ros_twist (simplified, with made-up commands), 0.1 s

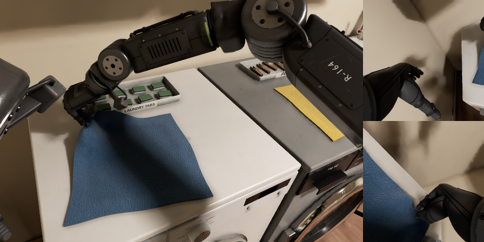R 678 -355 69, 15 -24 -96, 85 53 0, 1, tips 12 28 105, 19 43 106, 2 40 106, -11 39 102, -23 40 92. L 568 -20 231, 0 0 -100, -100 0 0, 81, tips 13 10 103, 18 -89 104, 3 -90 105, -11 -90 102, -24 -88 86. Camera 332 55 485, 19 -75 -63, -95 -30 7

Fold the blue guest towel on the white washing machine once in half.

right_twist: {linear: {x: -0.125, y: -0.125, z: 0.092}, angular: {x: 0.29, y: 0.25, z: 0.04}}
right_gripper: {position: 0.000}
right_thumb: {thumb_x: 0.000, thumb_y: 0.000, thumb_z: 0.000}
right_index: {index_x: 0.000, index_y: 0.000, index_z: 0.000}
right_middle: {middle_x: 0.000, middle_y: 0.000, middle_z: 0.000}
right_ring: {ring_x: 0.000, ring_y: 0.000, ring_z: 0.000}
right_little: {little_x: 0.000, little_y: 0.000, little_z: 0.000}
left_twist: {linear: {x: 0.000, y: 0.000, z: 0.000}, angular: {x: 0.00, y: 0.00, z: 0.00}}
left_gripper: {position: 0.081}
left_thumb: {thumb_x: 0.000, thumb_y: 0.000, thumb_z: 0.000}
left_index: {index_x: 0.000, index_y: 0.000, index_z: 0.000}
left_middle: {middle_x: 0.000, middle_y: 0.000, middle_z: 0.000}
left_ring: {ring_x: 0.000, ring_y: 0.000, ring_z: 0.000}
left_little: {little_x: 0.000, little_y: 0.000, little_z: 0.000}
